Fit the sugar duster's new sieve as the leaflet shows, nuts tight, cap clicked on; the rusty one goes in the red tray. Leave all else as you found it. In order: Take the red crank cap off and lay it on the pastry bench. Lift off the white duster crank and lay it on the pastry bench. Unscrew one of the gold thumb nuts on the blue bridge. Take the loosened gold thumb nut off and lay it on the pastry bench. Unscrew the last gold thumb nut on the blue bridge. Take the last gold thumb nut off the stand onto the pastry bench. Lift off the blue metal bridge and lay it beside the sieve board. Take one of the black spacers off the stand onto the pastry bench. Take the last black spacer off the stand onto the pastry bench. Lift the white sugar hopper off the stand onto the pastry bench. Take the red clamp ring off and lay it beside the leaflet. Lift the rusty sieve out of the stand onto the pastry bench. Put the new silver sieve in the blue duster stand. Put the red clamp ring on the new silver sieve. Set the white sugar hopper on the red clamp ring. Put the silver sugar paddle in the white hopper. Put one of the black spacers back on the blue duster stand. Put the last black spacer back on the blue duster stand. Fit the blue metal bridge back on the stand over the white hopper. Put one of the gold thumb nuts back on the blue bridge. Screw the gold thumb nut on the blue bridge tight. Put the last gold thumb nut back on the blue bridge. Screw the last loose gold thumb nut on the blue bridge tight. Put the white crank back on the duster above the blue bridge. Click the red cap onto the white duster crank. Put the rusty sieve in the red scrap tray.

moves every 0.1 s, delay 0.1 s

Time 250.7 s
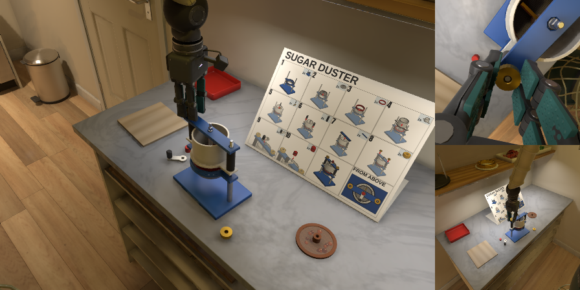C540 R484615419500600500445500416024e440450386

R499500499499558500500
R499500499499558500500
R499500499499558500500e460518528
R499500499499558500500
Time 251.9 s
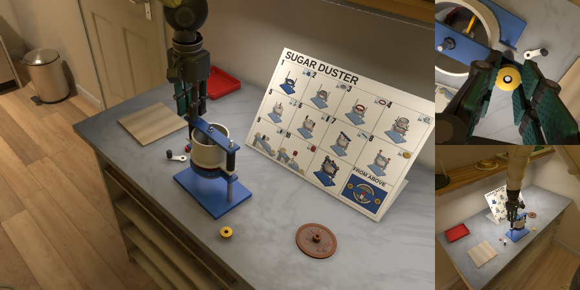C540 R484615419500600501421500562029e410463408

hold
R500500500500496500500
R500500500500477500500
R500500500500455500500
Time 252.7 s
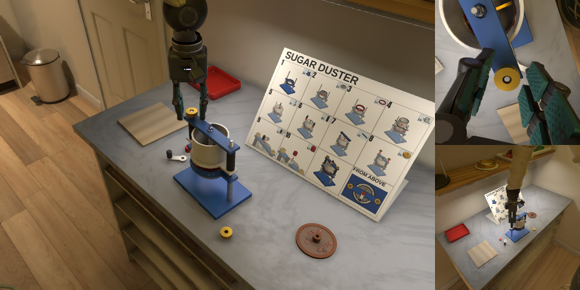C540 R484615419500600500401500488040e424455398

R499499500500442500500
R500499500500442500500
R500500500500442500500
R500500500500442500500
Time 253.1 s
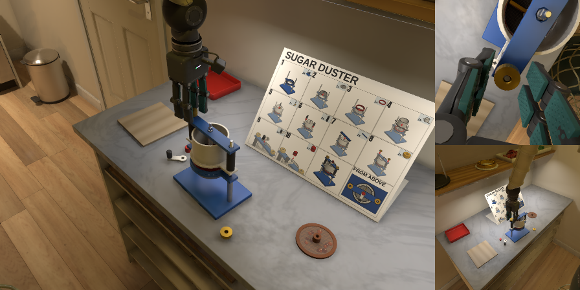C540 R484615419500600500457500410040e443450384

R499500500500442500500e534497476
R499500500500442500500
R500500500500443500500
R500499500499442500500
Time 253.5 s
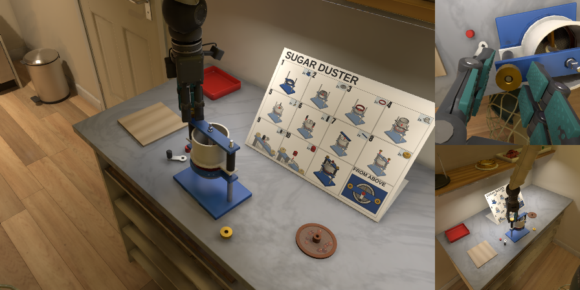C540 R484615419500600500543500410040e457449374

R499499500499442500500
R499500500500442500500
R500500499500442500500
R500499500500442500500e538510472
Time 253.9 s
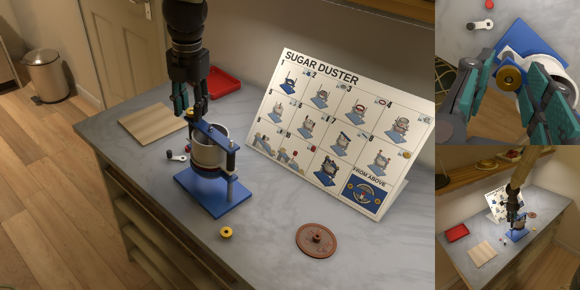C540 R484615419500600500594500465040e467451367

R500499500500442500500
R500500500500443500500
R499501500500443500500
R499500500500442500500
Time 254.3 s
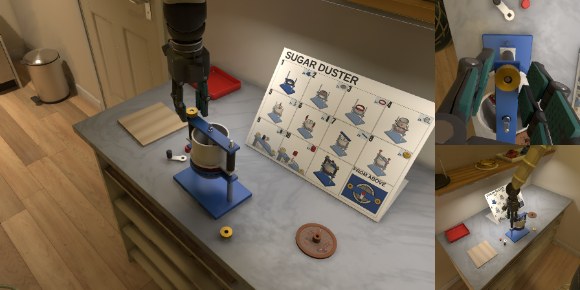C540 R484615419500600500586500550040e483456354

R500500500500442500500
R500500500500442500500e539528472
R499500500500443500500
R499500500500444500500
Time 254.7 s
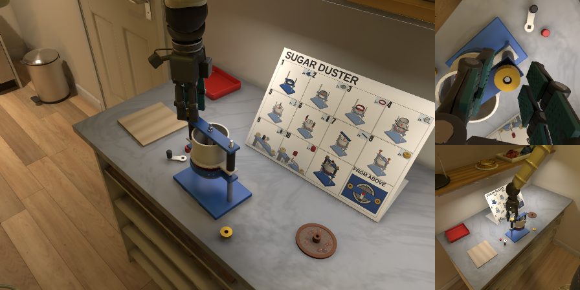C540 R484615419500600500505500600040e503469339

R499500500500444500500
R499500500500444500500e526528481
R499500500500446500500
R500500500500447500500e519524486
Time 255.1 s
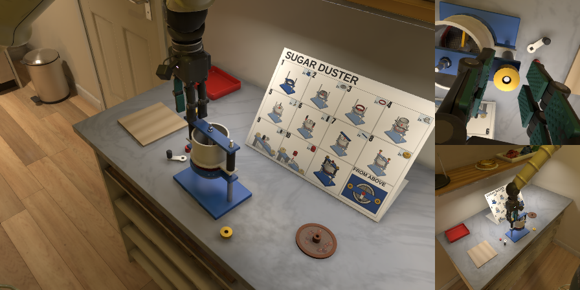C540 R484615419500600500436500577040e511478333

R499500500500459500500
R499500500500480500500
hold
hold
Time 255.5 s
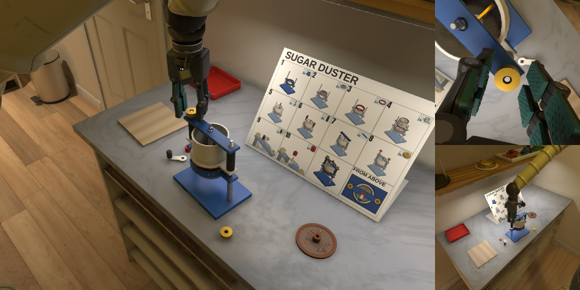C540 R484615419500600500404500529040e517485329

R499499500
hold
R499500500500500500477
hold
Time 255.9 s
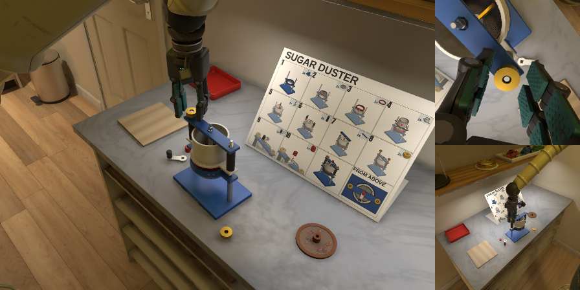C540 R484615419500600500404500529040e517485329

hold
hold
R499499500500504500500
R499499500500522500500
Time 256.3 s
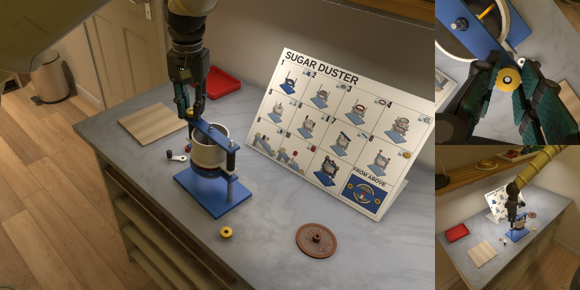C540 R484615419500600500404500529024e517485329

R499499500500542500490e488485510
R498500500500552500500
R498500500500553500500
R498500500500554500500e478477516
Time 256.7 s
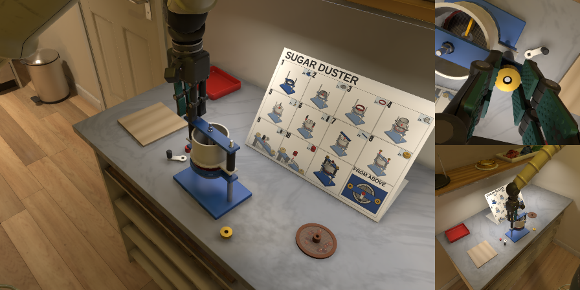C540 R484615419500600500440500580024e509476335

R498500500500555500500
R498500500500556500500
R498500500500558500500
R498500500500558500500
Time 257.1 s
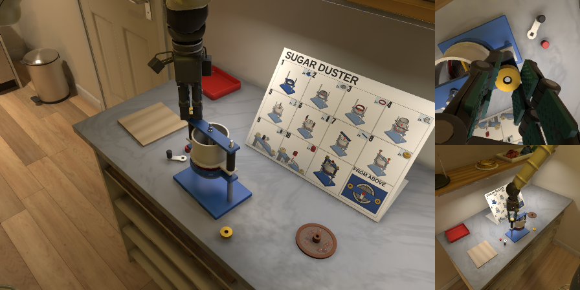C540 R484615419500600500519500598024e497465344

R498499500499558500500e464476527
R498499500499559500500
R498499500499558500500
R498499500499558500500
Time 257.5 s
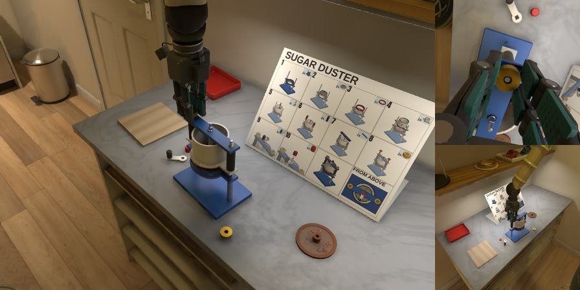C540 R484616419500600501583500556024e486457352

R498499500499559500500
R498499500499559500500
R498499500499558500500
R498499500499558500500e468495523
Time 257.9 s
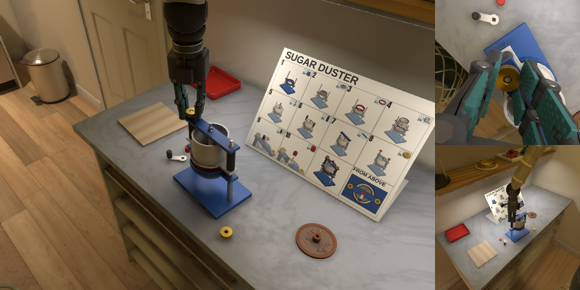C540 R484616419500600501592500461024e465450368

R498499500499558500500
R499499500499559500500
R499499500499558500500
R499499500500558500500
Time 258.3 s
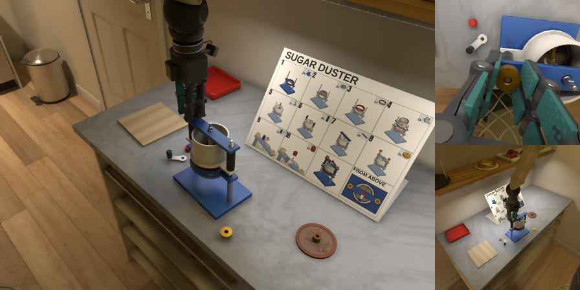C540 R484616419500600500528500404024e453449377

R499500500500558500500
R499500500499558500500
R499500501499558500500e467506524
R499500501499558500500
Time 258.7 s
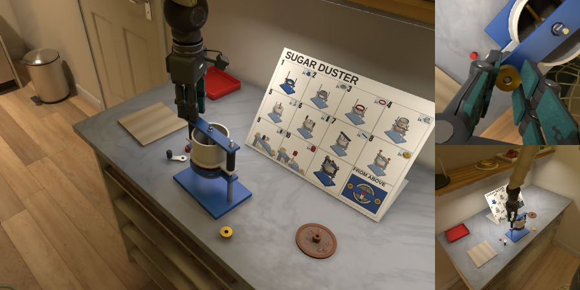C540 R484616419500600501443500418024e440451387

R499500500499558500500
R499500500499558500500
R499500500499558500500
R499500500499558500500
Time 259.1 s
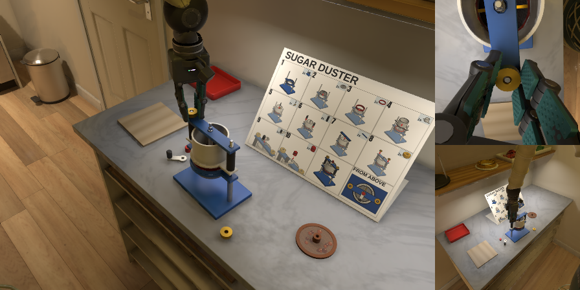C540 R484616419500600501400500492024e424456398

R499500500499558500500e459522529
R499500500499545500500
R499500500499521500500
hold
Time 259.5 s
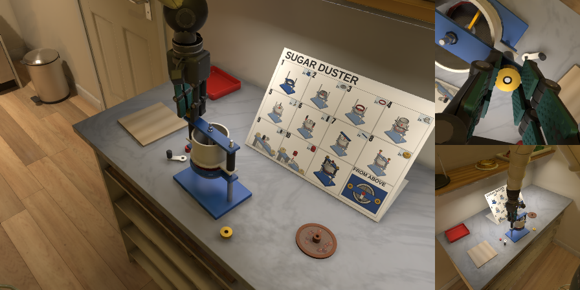C540 R484616419500600501420500560024e412463407

hold
R499500500499499500516
hold
hold
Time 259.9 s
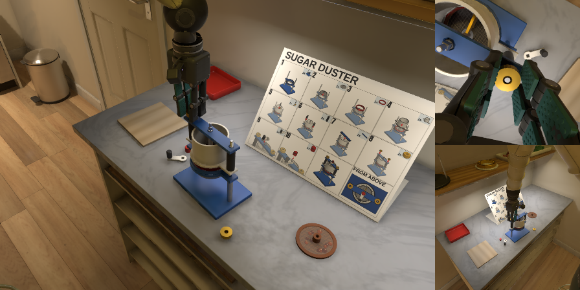C540 R484616419500600500421500561038e411463407

hold
R500500499500496500500
R500500499500475500500
R500499499500453500500
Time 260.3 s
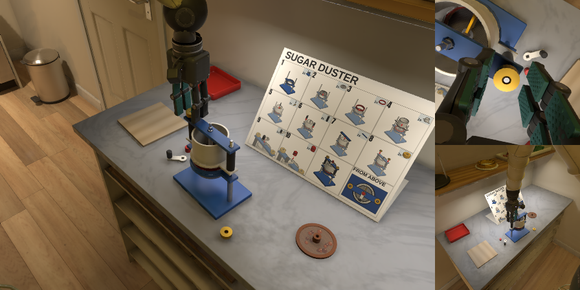C540 R484616419500600500417500555040e414461405

R500499499500444500500
R500500499500442500500
R499499500500441500500
R499499501500441500500
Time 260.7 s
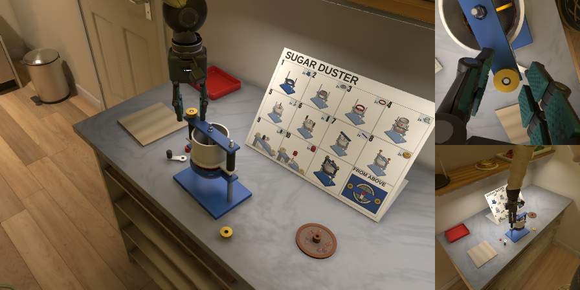C540 R484616419500600500403500475040e429454394

R499499501500442501500
R500499501500442501500
R500500500500442500500
R500500500500442500500
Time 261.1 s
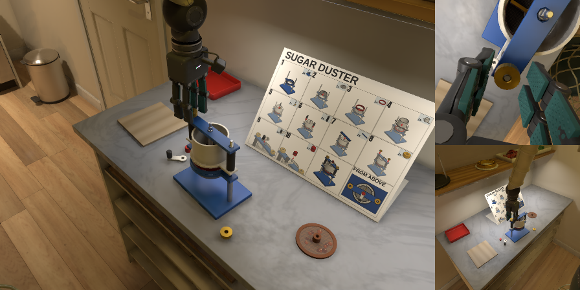C540 R484616419500600500459500409040e444450383

R499500500500442500500e534498476
R500500500500442500500
R500500499500443500500
R500499500500443500500
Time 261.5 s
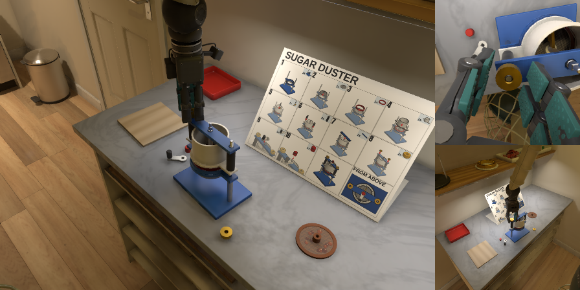C540 R484616419500600500535500406040e455450376

R499499500500442500500
R499500500500442500500
R500500500500442500500
R500500500500442500500
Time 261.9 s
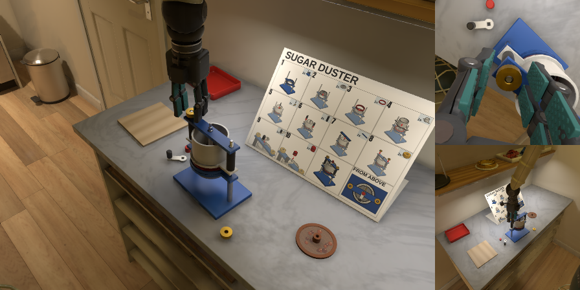C540 R484616419500600500597500478040e471452363

R500500500500441500500e540514472
R499500500500442500500
R500500500500442500500
R500500500500442500500
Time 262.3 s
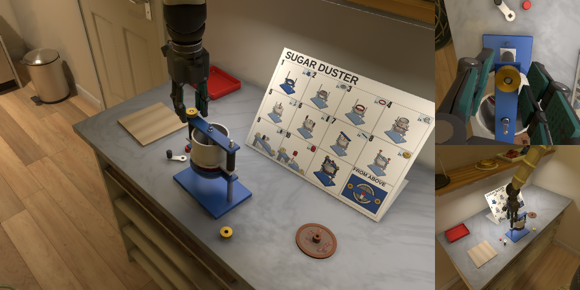C540 R484616419500600500579500561040e488459351

R499500500500442500500e540526471
R499500500500442500500
R500500500500443500500
R499500500500444500500e529527478
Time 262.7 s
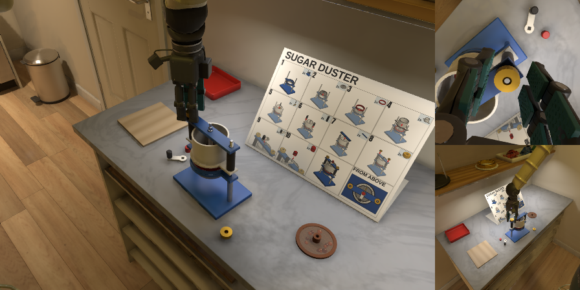C540 R484616419500600500503500600040e504470339

R499500500500445500500
R499500500500444500500
R499500500500445500500e521525484
R499500500500446500500
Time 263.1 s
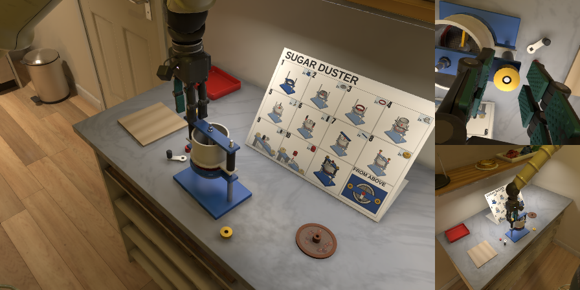C540 R484616419500600500435500576040e512478333

R500500500500461500500
R500499500500482500500
hold
hold
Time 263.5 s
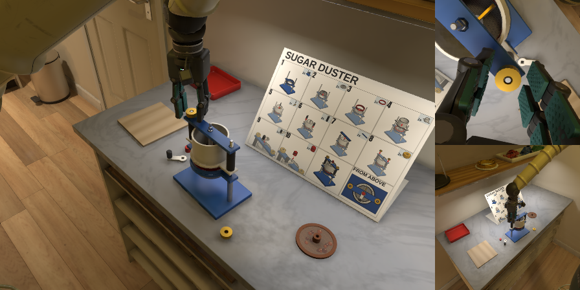C540 R484616419500600500404500529040e517485329

R499500500500501500477
hold
hold
hold
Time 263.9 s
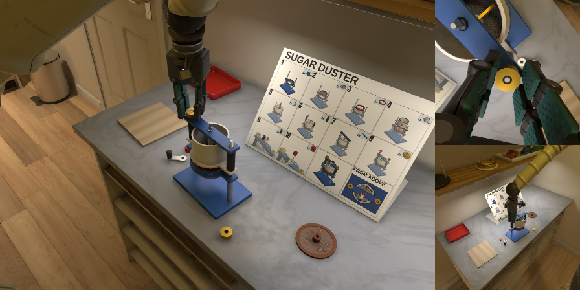C540 R484616419500600500404500529025e517485329

hold
R499500500500514500500e498497502
R499500500500535500490
R499500500500549500500e486481511
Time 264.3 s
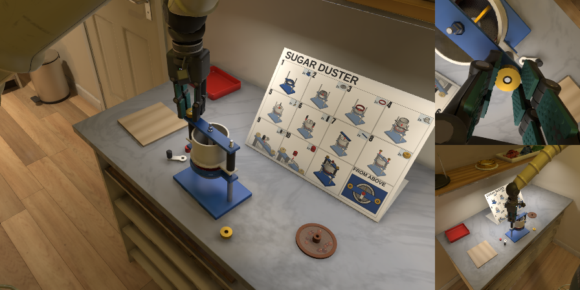C540 R484616419500600500414500552024e515483330

R499500500500553500500
R499500500500554500500
R499500500500555500500e477476518
R499500500499555500500
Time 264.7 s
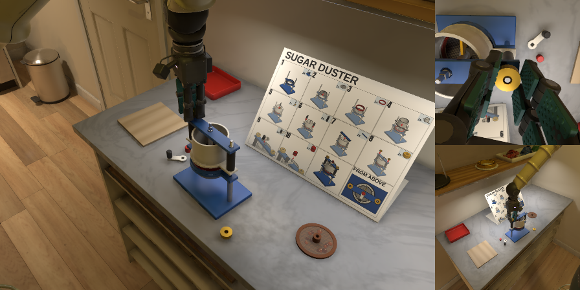C540 R484616419500600501479499598024e506473337

R499500500499557500500
R499500500499558500500e465473526
R499500500499558499500
R499500500499558499500e461476530
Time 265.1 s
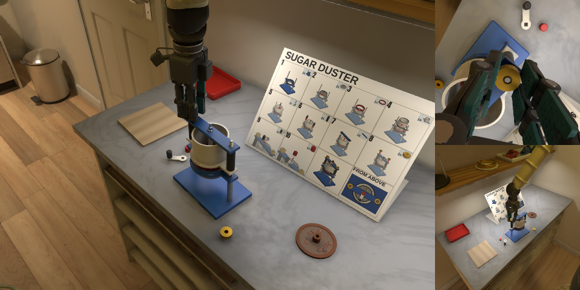C540 R484616419499600501561500579024e492461348

R499500500499558500500
R499500500499559500500
R499500500499559500500
R498500501499558500500
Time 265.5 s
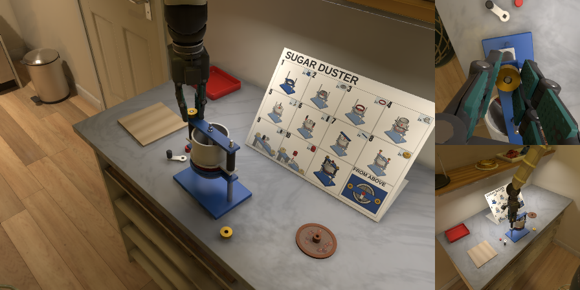C540 R484616419500600501599500513024e480455357

R499500501499558500500
R499500501499559500500
R499500501499559500500e468496524
R499500500499558500500
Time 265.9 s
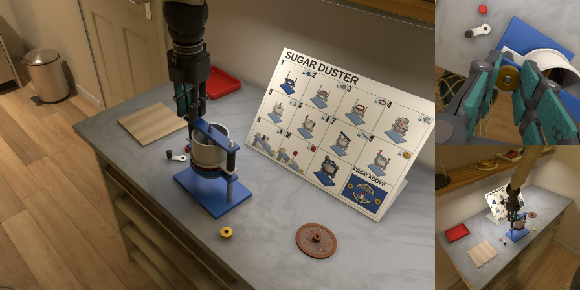C540 R484616419500600501573501431024e464450369

R499500500499557500500
R499500500499558500500
R499500500499558500500
R499500500499558500500
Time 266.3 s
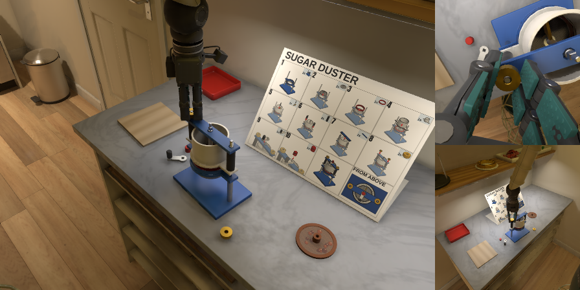C540 R484616419499600500482500402024e449450380

R499500500499558499500
R499500500499558499500e466506525
R499500500499558500500
R499500500499559500500
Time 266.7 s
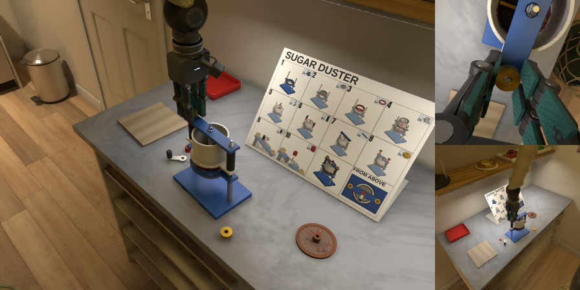C540 R484616419500600501413500451024e435452390

R499500500499559500500
R499501500499558500500
R499500500499558500500
R499500500499552500500
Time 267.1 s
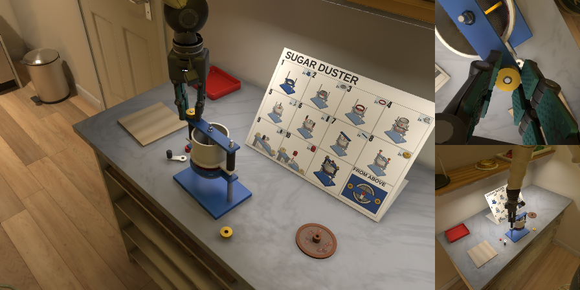C540 R484616419499600501407499537024e418459403

R499500500499531499500
hold
R499500500500502500500
hold
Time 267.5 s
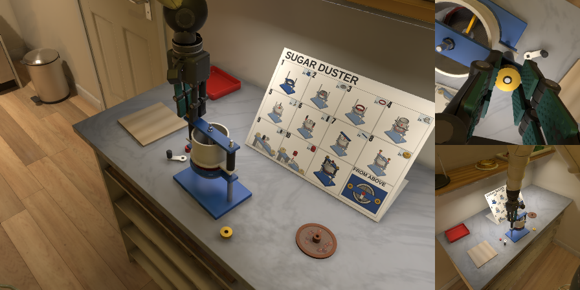C540 R484616419500600500421500561024e412463407

hold
R499500500500499500520
hold
hold
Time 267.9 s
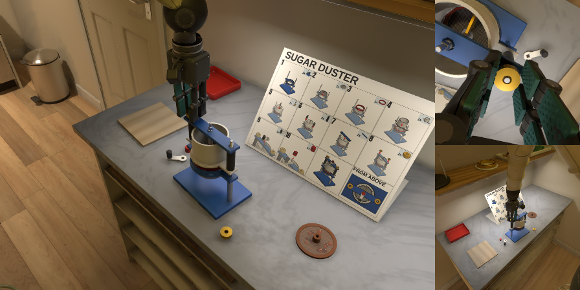C540 R484616419500600500421500561044e412463407

hold
R500498499e502497496
R500489498500499500500e503489488
R502480495500496500500e504481480
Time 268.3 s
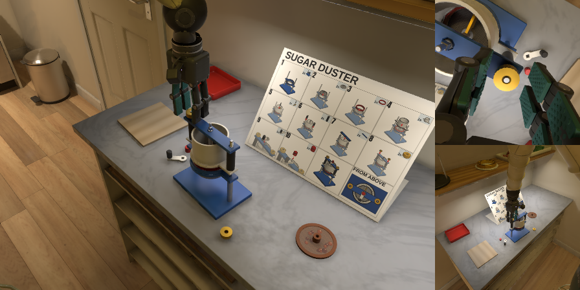C540 R484614419500600500420500561044e413461405

R506476485500487500500e511476473
R511478474500478500500
R516482464500470500500
R518487458500464500500e534475460
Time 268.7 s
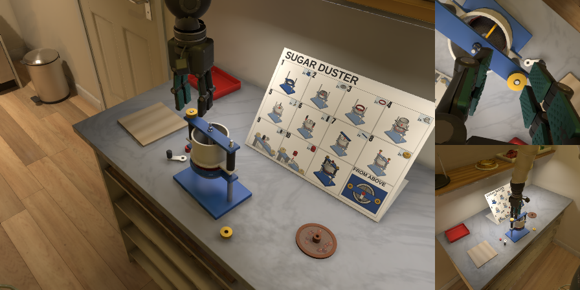C540 R489605408500600500406500534044e421449390

R518493457499461500500
R518498457499460500500
R517505460499459500500
R515512462499459500500
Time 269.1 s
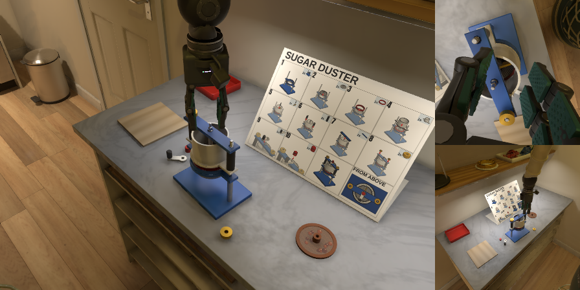C540 R496604390500600501403500474044e440442371

R514520466499459500500
R512526470500459500500
R511532475500459499500
R511536478499459499500
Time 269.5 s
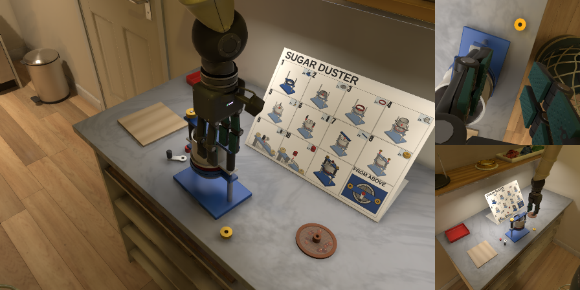C540 R501615377500600501437500423044e463445357

R508540482499459499500
R505543485500459500500
R503544487500459500500
R503546489500460499500
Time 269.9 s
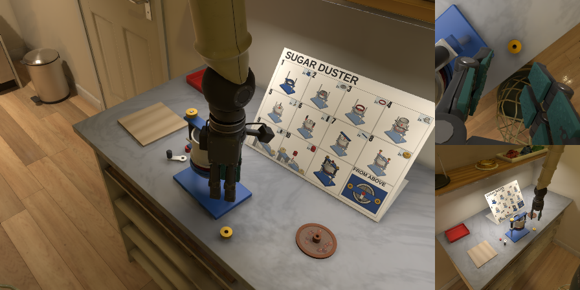C540 R504631370499600500486500401044e480454355

R501547493500462499500
R500547496500465500500
R499538498500473500500
R500526499500482499500
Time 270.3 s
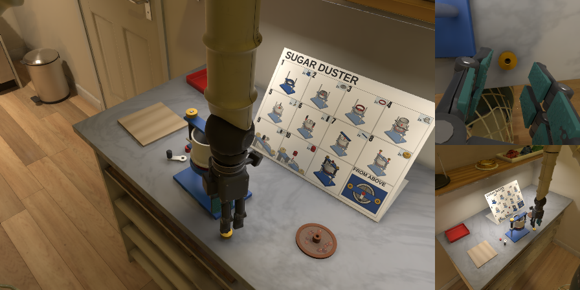C540 R505653367499600500544500410044e498475364

R499512499500491499500
hold
hold
hold
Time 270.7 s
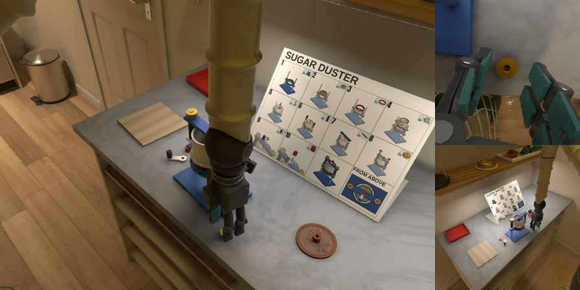C540 R505656367500600500551500414044e499478367

R500510501
R500518501
R501519501
R501514500
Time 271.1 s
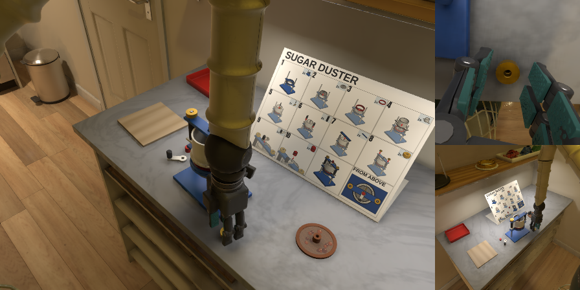C540 R505662367500600499551500414044e502484371

R499507500
hold
hold
hold
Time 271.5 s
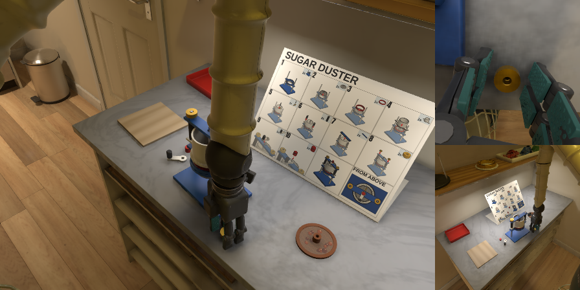C540 R505664367500600500551500414044e503486372

R500500500500500500473
hold
hold
hold
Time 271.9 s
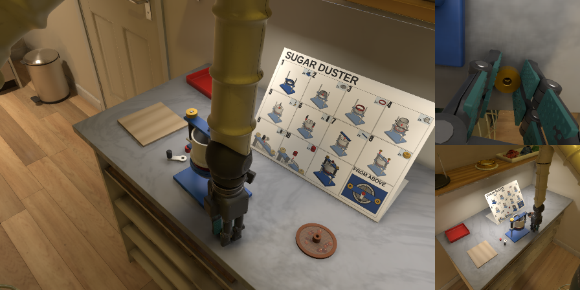C540 R505664367500600500551500414024e503486372

R499498500
R500494499
R500489499
R499481500500500500490
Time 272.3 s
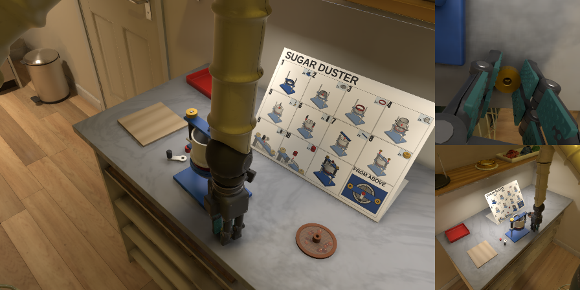C540 R505662367500600500551500414024e502484370

R499475500
R499476500
R498481499
R499490500
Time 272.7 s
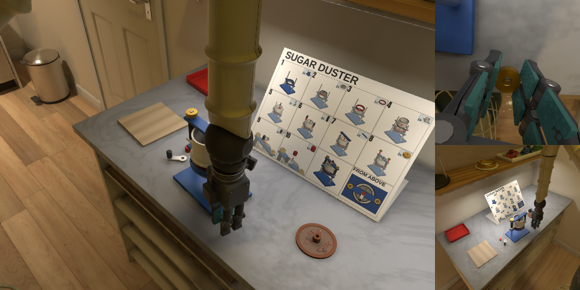C540 R505653367500600500551500414024e497475365

hold
hold
hold
R499491500500486500500
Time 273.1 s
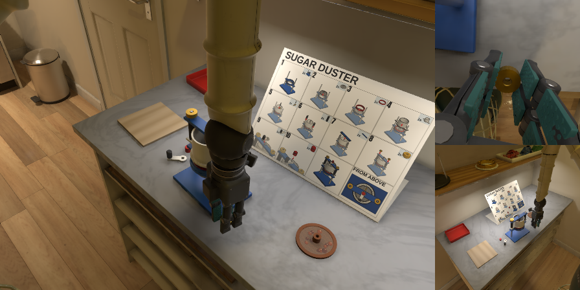C540 R505652367500600500551500414024e497474364

R499481500501472500500
R499474500500460500500
R499472500500452500500
R500473501500449500500e497479459
